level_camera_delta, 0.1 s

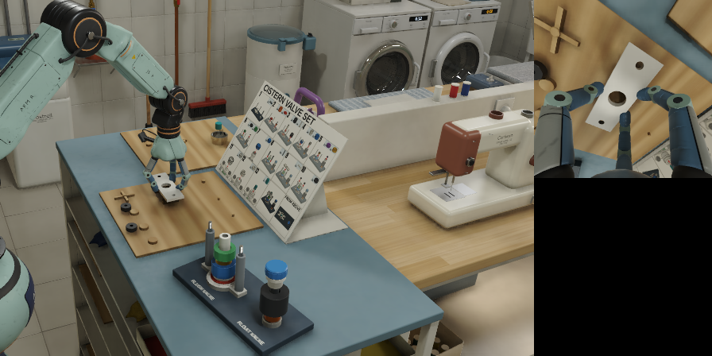R -209 859 1501, 0 100 0, 88 0 48, 47, tips 0 -38 147, 23 17 144, -22 17 145. Base. Camera 902, 3 48 88, 100 -6 0

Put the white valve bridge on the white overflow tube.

R500495500500500500486t500516496i495492497m507492497 B500500500
